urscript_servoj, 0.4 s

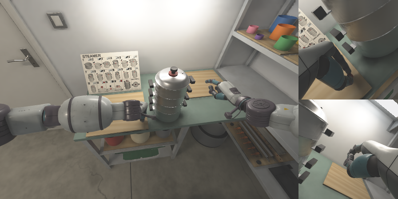R joints 62 92 -72 127 -22 -38 109, 619 -438 200, 57 1 -82, 82 0 57, 0, tips 44 96 117, 40 136 149, 7 50 81. L joints 89 34 -98 115 28 -69 79, 616 -32 49, 0 0 -100, -96 27 0, 0, tips 21 -45 153, 24 -74 155, 9 -54 82. Torso joints 496. Base. Head -8 47. Camera 185 -11 682, 67 -9 -73, -14 -99 0
servoj([1.0777, 1.6011, -1.2615, 2.2252, -0.3876, -0.6574, 1.8971]) # right
rq_move(255) # right
set_thumb([0.044, 0.096, 0.117]) # right
set_index([0.040, 0.136, 0.149]) # right
set_middle([0.007, 0.050, 0.081]) # right
servoj([1.5534, 0.5901, -1.7109, 2.0078, 0.4859, -1.2111, 1.3845]) # left
rq_move(255) # left
set_thumb([0.021, -0.045, 0.153]) # left
set_index([0.024, -0.074, 0.155]) # left
set_middle([0.009, -0.054, 0.082]) # left
set_torso([0.496])
set_base([0.000, 0.000, 0.0000])
set_head([-0.1395, 0.8208])

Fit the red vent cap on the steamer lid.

servoj([1.0763, 1.5993, -1.2629, 2.2236, -0.3884, -0.6577, 1.8970]) # right
servoj([1.6760, 0.6113, -1.6440, 2.1029, 0.6521, -1.3095, 1.3609]) # left
set_thumb([0.023, -0.059, 0.148]) # left
set_index([0.027, -0.059, 0.151]) # left
set_middle([0.009, -0.055, 0.079]) # left
set_base([0.000, 0.000, 0.0001])
